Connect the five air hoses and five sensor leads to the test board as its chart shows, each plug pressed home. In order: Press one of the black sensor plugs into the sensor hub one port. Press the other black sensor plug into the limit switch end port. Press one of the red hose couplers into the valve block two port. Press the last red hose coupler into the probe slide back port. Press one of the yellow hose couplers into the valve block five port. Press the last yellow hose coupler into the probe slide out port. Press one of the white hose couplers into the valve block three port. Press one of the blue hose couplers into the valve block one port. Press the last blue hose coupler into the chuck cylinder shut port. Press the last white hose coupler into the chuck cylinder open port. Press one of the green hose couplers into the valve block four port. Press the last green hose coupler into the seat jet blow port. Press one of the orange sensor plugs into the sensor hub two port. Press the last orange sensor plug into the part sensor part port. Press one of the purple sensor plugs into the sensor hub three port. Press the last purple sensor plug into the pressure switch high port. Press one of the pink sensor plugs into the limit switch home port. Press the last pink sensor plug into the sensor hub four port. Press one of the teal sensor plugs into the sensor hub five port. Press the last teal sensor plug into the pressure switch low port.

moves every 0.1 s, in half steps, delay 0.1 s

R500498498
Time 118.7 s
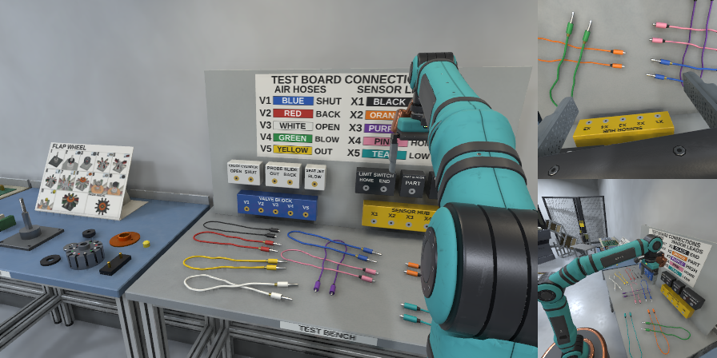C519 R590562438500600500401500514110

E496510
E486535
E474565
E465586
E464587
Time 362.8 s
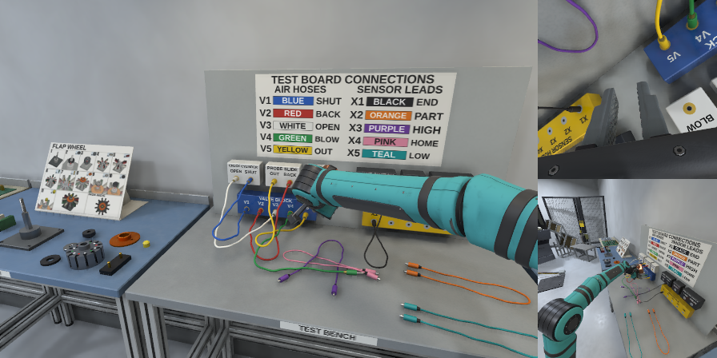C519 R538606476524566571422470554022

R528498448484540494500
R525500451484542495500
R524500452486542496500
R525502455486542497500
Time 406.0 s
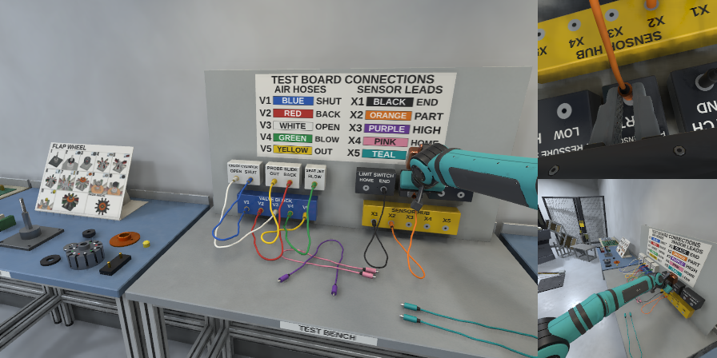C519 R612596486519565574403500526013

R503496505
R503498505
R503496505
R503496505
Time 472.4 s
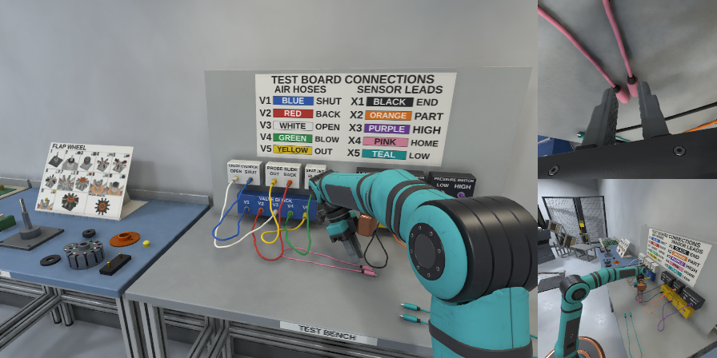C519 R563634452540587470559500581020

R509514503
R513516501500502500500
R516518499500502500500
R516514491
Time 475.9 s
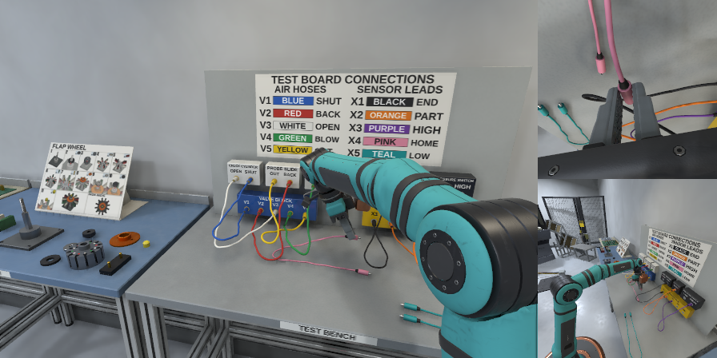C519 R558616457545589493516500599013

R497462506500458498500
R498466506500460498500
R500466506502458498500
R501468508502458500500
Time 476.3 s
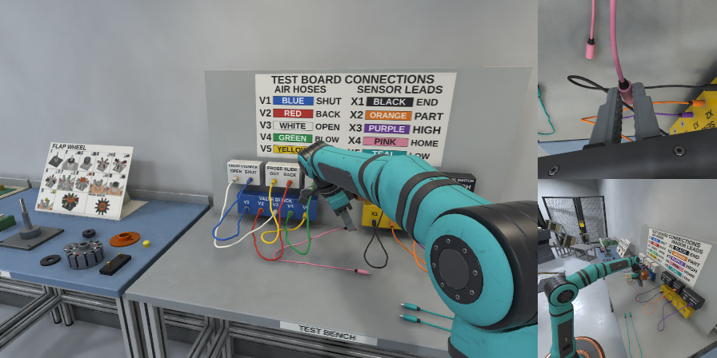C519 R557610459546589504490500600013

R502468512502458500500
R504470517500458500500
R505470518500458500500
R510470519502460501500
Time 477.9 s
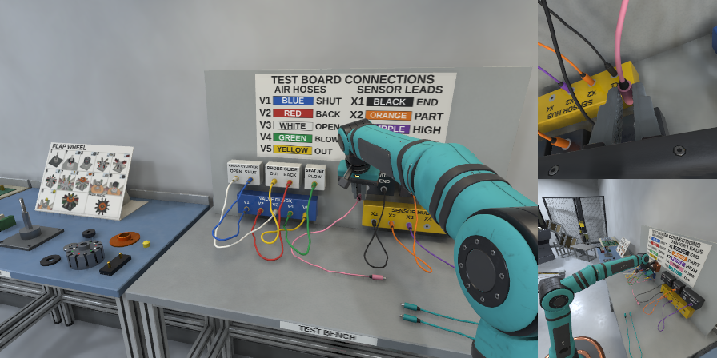C519 R570596481520588542409500542013

R540496540503476501500
R524498528502486499500
R512498519
R506498515
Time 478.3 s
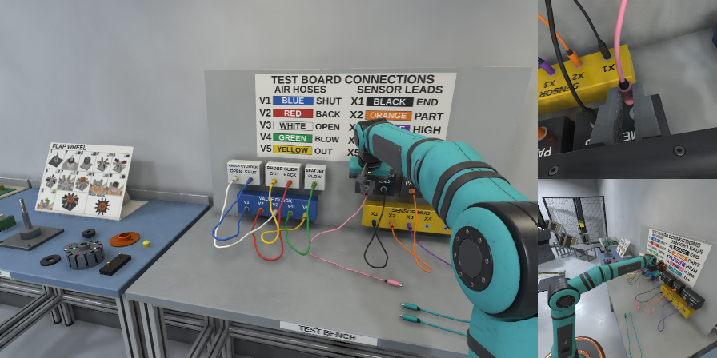C519 R576595489513588545404500529013

R506500513
R506500513
R505500511
R503498510
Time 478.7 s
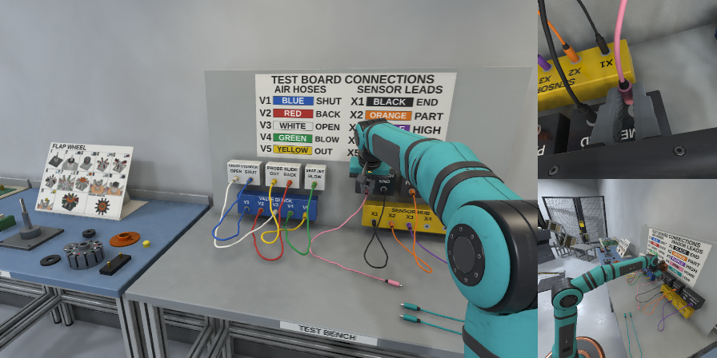C519 R577596492514588545404500529013

R504496507
hold
hold
R499498498
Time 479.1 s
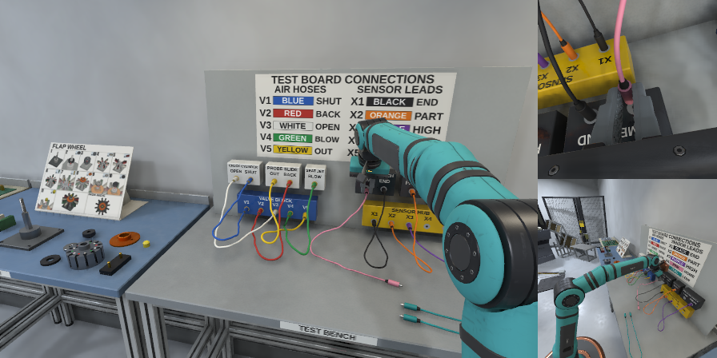C519 R577596493514588545404500529013

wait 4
R500496500500496500500
R501494502502494499500
R501494504
R501496504
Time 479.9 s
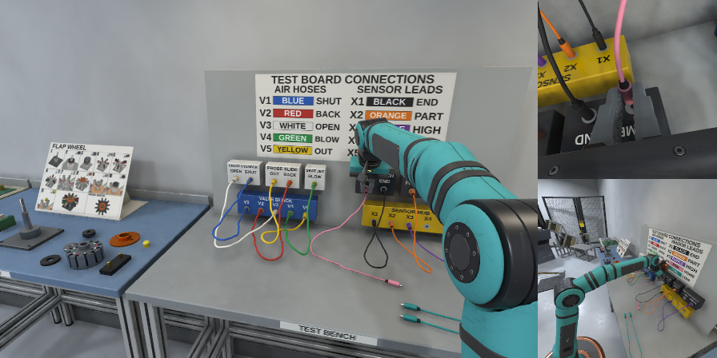C519 R577596494513588546404500527013

R501496506
hold
R503496503
R503498503
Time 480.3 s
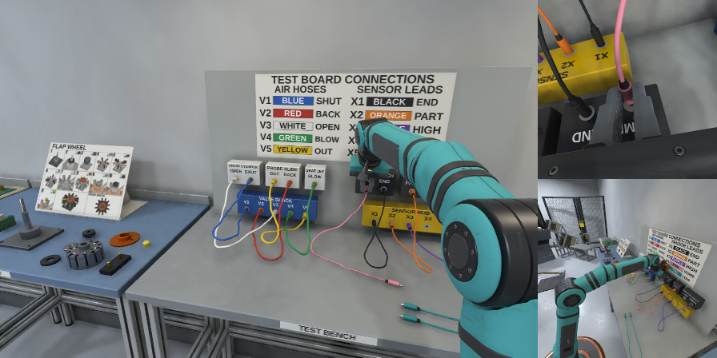C519 R578595495513588546404500527013

R503498505
R502498508
R504498507
R504498507
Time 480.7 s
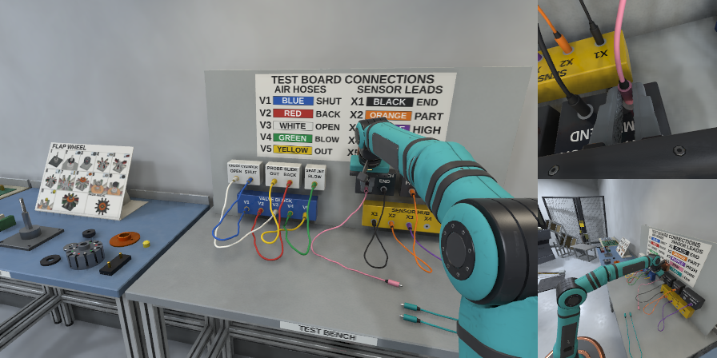C519 R578596496513588546404500527013

R504498507
hold
R503498505
R503498505
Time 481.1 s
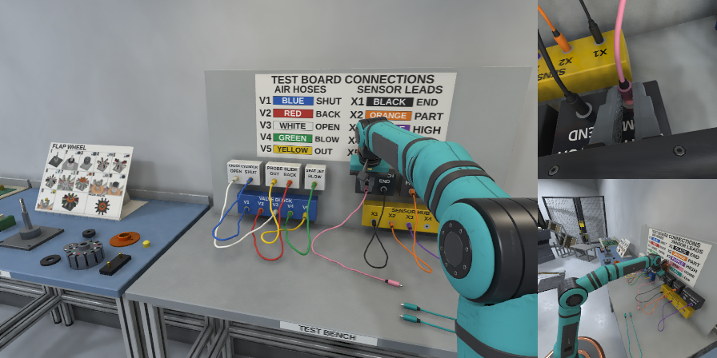C519 R578595497513588546404500526013

R504498507
R504496509
R504498509
R504498507
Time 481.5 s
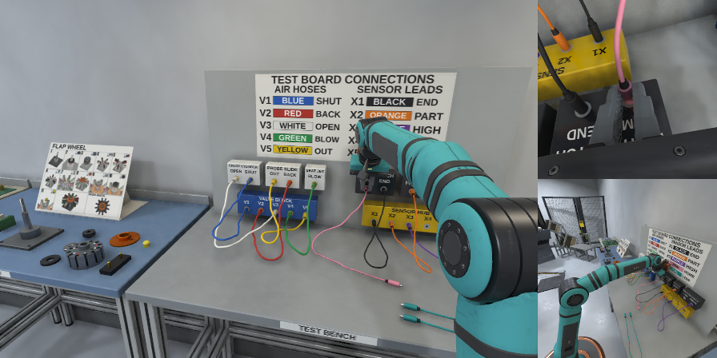C519 R578596498512588545404500526013

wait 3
R505498503
R504498501
R504498499
R501498498
R501498498502500500500
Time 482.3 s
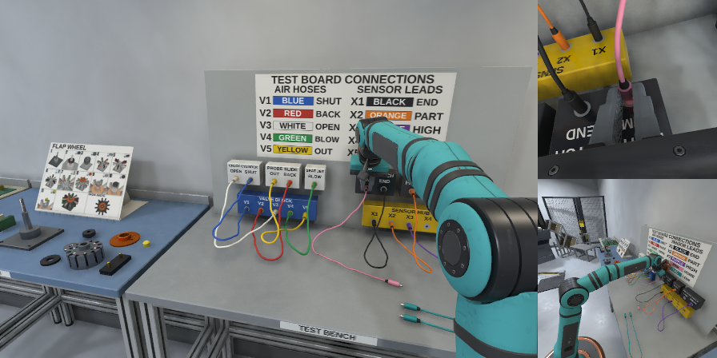C519 R578596498512588546403500526013

R501498496
R501496494
hold
R500498492
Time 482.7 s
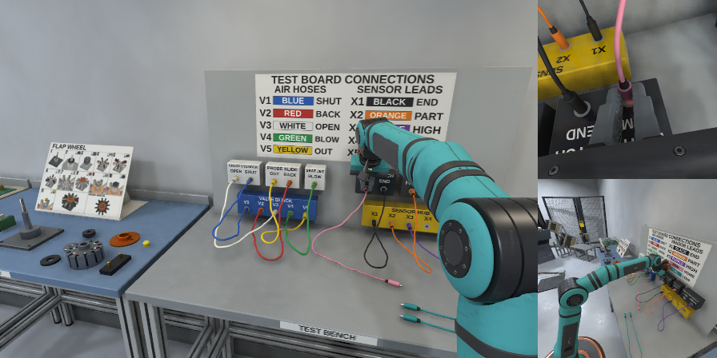C519 R578596498512588547403500526013

hold
R501496498500500500500
R501496498
hold
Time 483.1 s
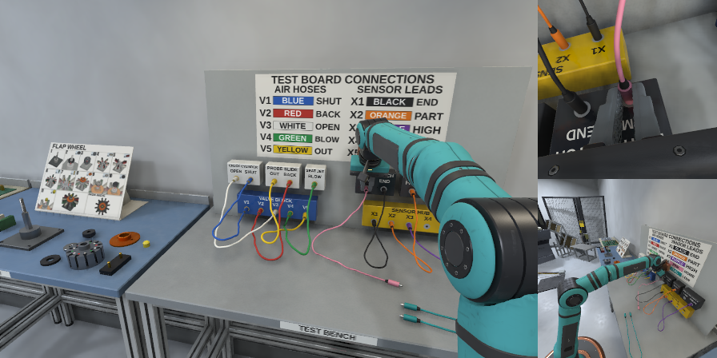C519 R578596498512587547403500526013

hold
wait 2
R499498496500500500515
R499498496498502500512
R500498498
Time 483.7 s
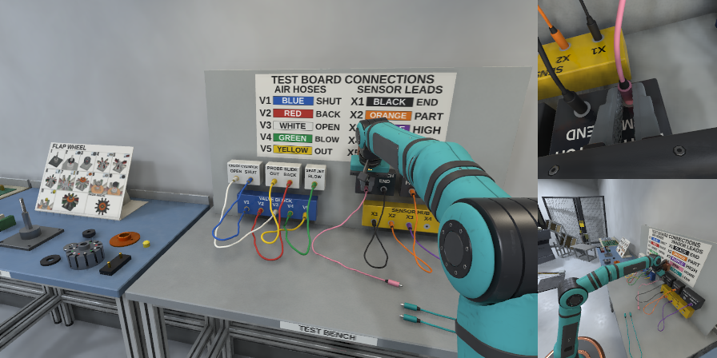C519 R578596498512587547403500526016

hold
hold
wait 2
R499492494
R497486488
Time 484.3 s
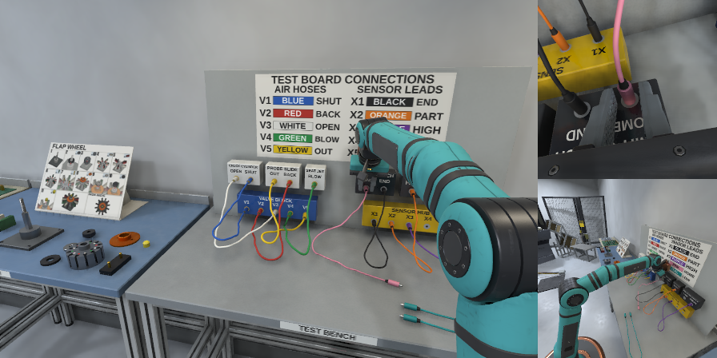C519 R578596498512588546404500526025

R495474481
R495464472
R494454468
R494450466
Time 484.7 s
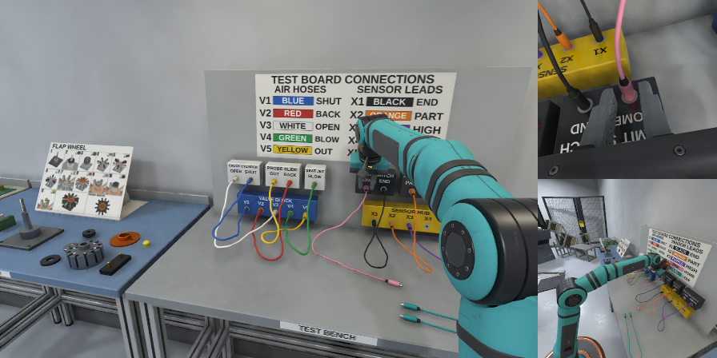C519 R577591495512588546404500526025

R496462474
hold
hold
hold
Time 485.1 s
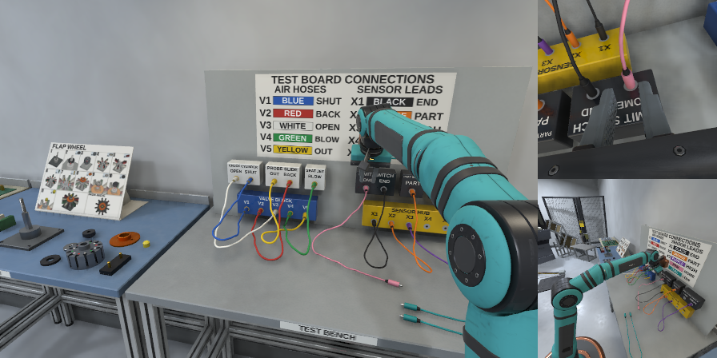C519 R577586491512588546404500526025

hold
hold
hold
R501496498
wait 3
R494498483502506500500
R488498468504514499500
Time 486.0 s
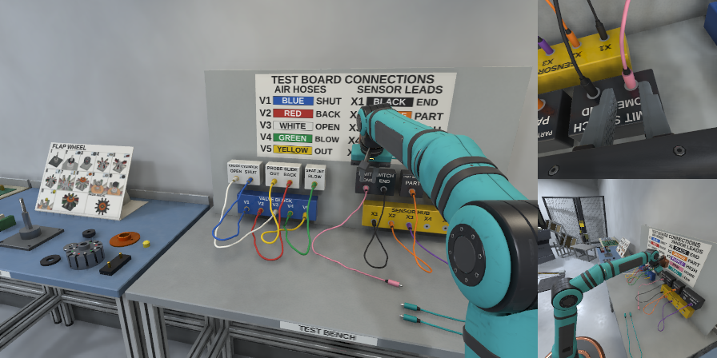C519 R577586491512588546404500526025

R478498446507526496500
R473498435509536495500
R468498426509540495500
R468500424509542494500
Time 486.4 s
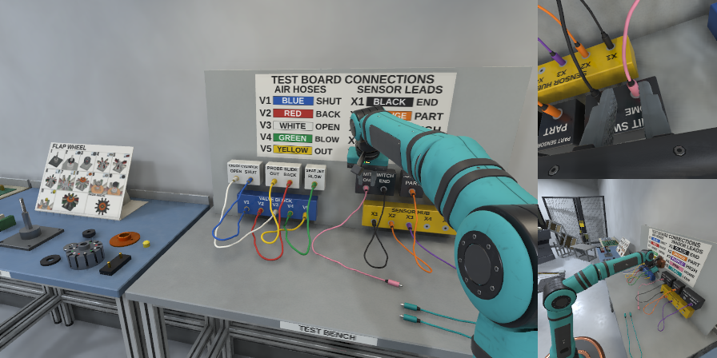C519 R574586484520586547408500539025

R470498426508542494500
R470498430506542494500
R476496432506542494500
R480496435504542495500
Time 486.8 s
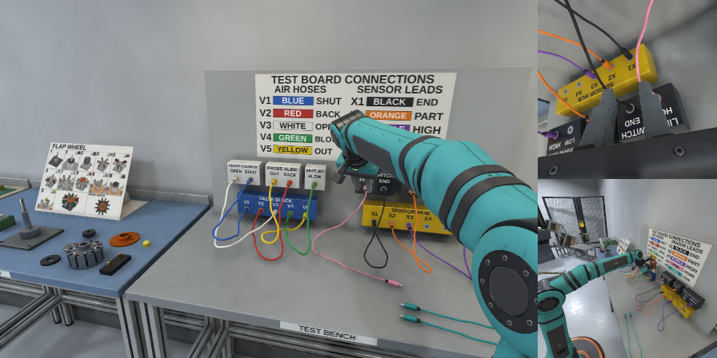C519 R568586471535583544421500562025

R486500439503544495500
R489502442502544496500
R492508447503544494500
R493510451502542494500
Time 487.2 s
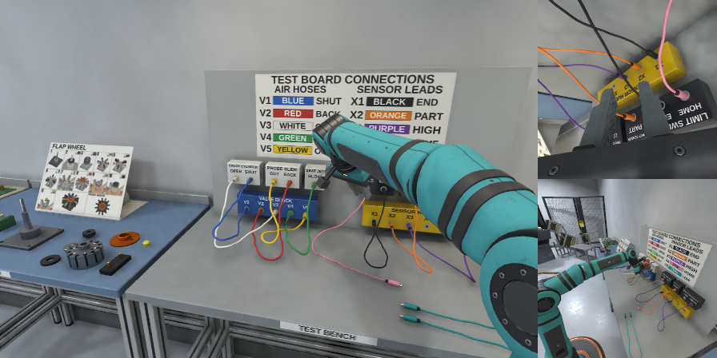C519 R565586460548580535440500580025

R493516454500542493500
R493518456499542495500
R493522458499544493500
R494522458501544494500
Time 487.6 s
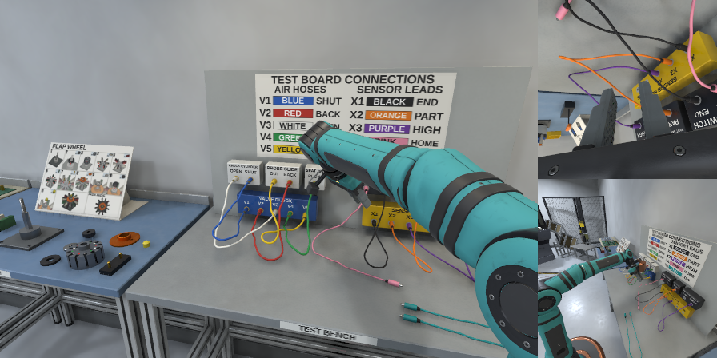C519 R563590451560577520466501594025

R493528459500542494500
R495532459500542494500
R496536460499542494500
R498536461499544494500
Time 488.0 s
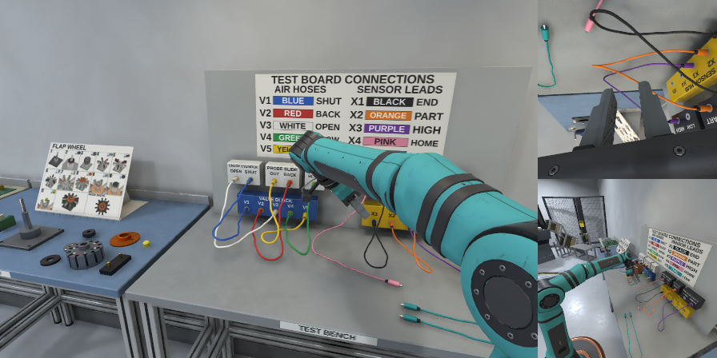C519 R562594445566575507489501599025

R497540462499544494500
R495544462498544492500
R494550458500542492500
R497554456499542494500
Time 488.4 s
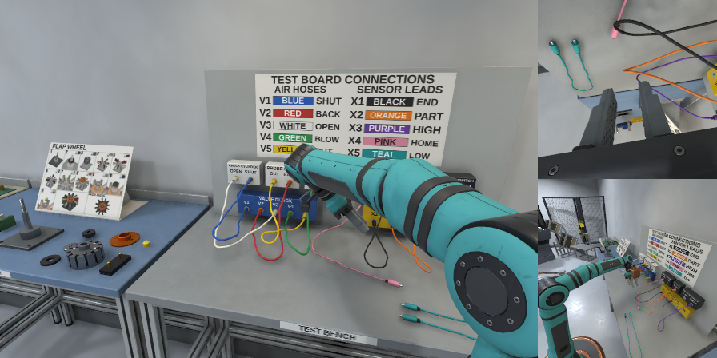C519 R561602438568572488516501599025

R504566455499542494500
R512582458497542497500
R522592465497538497500
R532594472497532499500
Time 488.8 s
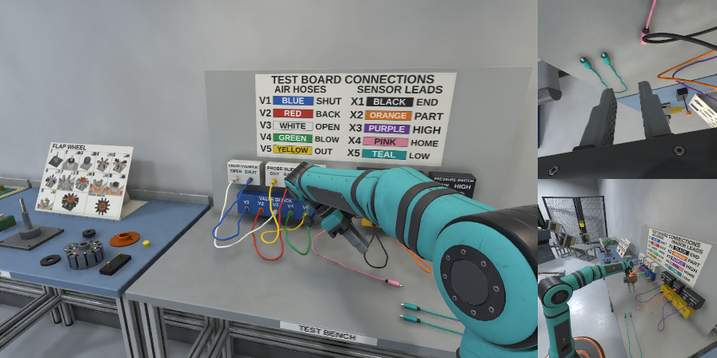C519 R561613431566569471541500591025

R541580488497520499500
R542564503
R540544514
R532528516
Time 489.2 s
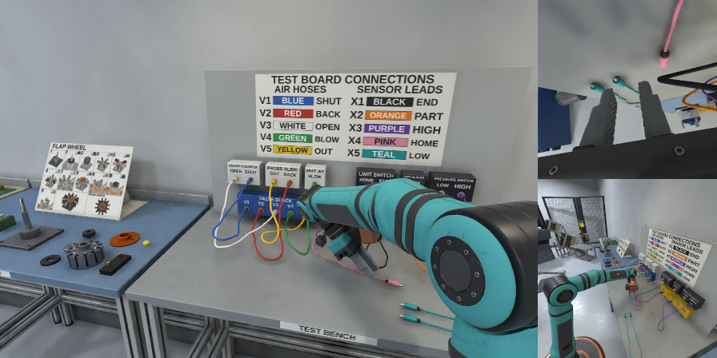C519 R568630428562568460554501584025

R520514511
hold
hold
hold
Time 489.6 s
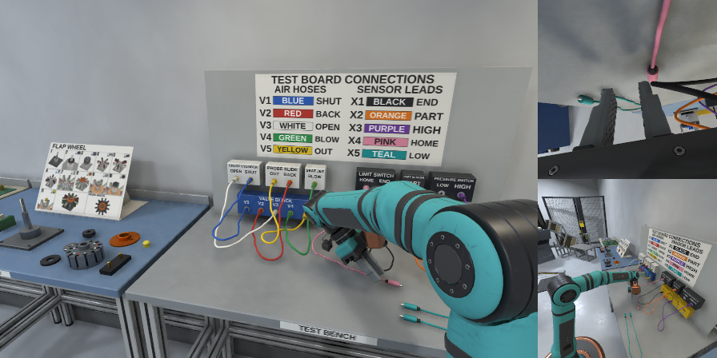C519 R571633430562568460554501584025

R502498499
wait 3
R507498500
R513498502
R524500505
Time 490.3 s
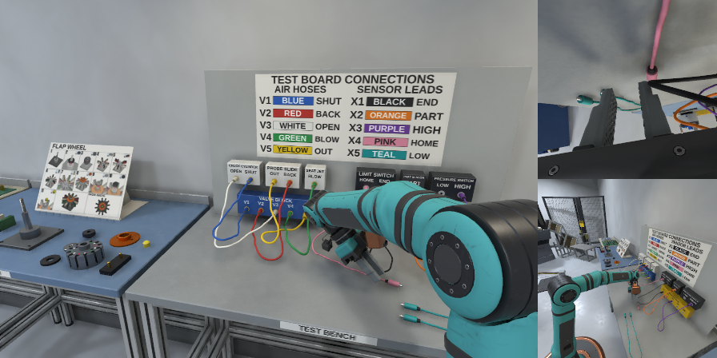C519 R572633431562568460554501584025

R529502506503498501500
R535504508
R533506506
R532508505500498500500
